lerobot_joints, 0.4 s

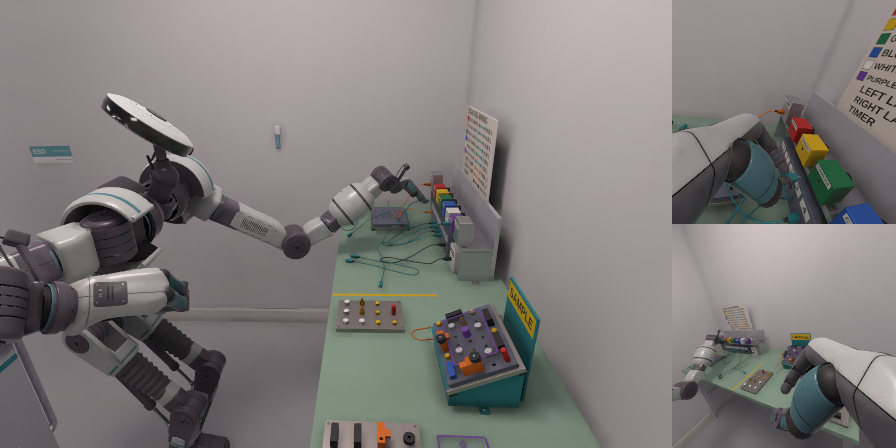R joints 118 117 -69 110 148 -73 -5, 397 -534 407, -6 70 -71, 97 21 13, 13, tips 22 34 153, 23 81 155, 8 54 93. L joints 77 17 14 75 -22 -71 84, 975 613 176, 75 2 -66, 2 -100 0, 0, tips 23 -44 153, 24 -73 155, 9 -56 79. Torso joints 393. Base. Camera 743 -1072 786, -9 91 -40, 100 8 -4
{"right_j1.pos": 118.5, "right_j2.pos": 117.5, "right_j3.pos": -68.6, "right_j4.pos": 110.4, "right_j5.pos": 148.5, "right_j6.pos": -72.9, "right_j7.pos": -4.6, "right_grip.pos": 11, "right_thumb_x.pos": 21.6, "right_thumb_y.pos": 34.5, "right_thumb_z.pos": 153.3, "right_index_x.pos": 23.3, "right_index_y.pos": 81.4, "right_index_z.pos": 154.7, "right_middle_x.pos": 8.5, "right_middle_y.pos": 54.3, "right_middle_z.pos": 92.9, "left_j1.pos": 77.5, "left_j2.pos": 16.7, "left_j3.pos": 13.5, "left_j4.pos": 75.2, "left_j5.pos": -21.9, "left_j6.pos": -70.7, "left_j7.pos": 84.3, "left_grip.pos": 0, "left_thumb_x.pos": 23.3, "left_thumb_y.pos": -43.7, "left_thumb_z.pos": 153.3, "left_index_x.pos": 24.1, "left_index_y.pos": -72.6, "left_index_z.pos": 154.8, "left_middle_x.pos": 8.8, "left_middle_y.pos": -56.0, "left_middle_z.pos": 79.2, "t1.pos": 392.6, "forward.pos": 0.0, "left.pos": 0.0, "turn_left.pos": 0.0}

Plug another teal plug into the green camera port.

{"right_j1.pos": 118.5, "right_j2.pos": 117.5, "right_j3.pos": -68.6, "right_j4.pos": 110.4, "right_j5.pos": 148.5, "right_j6.pos": -72.9, "right_j7.pos": -4.6, "right_grip.pos": 11, "right_thumb_x.pos": 21.7, "right_thumb_y.pos": 34.4, "right_thumb_z.pos": 153.3, "right_index_x.pos": 23.2, "right_index_y.pos": 81.5, "right_index_z.pos": 154.7, "right_middle_x.pos": 8.4, "right_middle_y.pos": 54.4, "right_middle_z.pos": 92.8, "left_j1.pos": 79.4, "left_j2.pos": 16.7, "left_j3.pos": 12.0, "left_j4.pos": 71.5, "left_j5.pos": -22.6, "left_j6.pos": -69.4, "left_j7.pos": 86.1, "left_grip.pos": 0, "left_thumb_x.pos": 23.9, "left_thumb_y.pos": -50.2, "left_thumb_z.pos": 151.4, "left_index_x.pos": 25.1, "left_index_y.pos": -66.2, "left_index_z.pos": 152.8, "left_middle_x.pos": 8.8, "left_middle_y.pos": -56.0, "left_middle_z.pos": 79.4, "t1.pos": 392.7, "forward.pos": 0.0, "left.pos": 0.0, "turn_left.pos": 0.0}
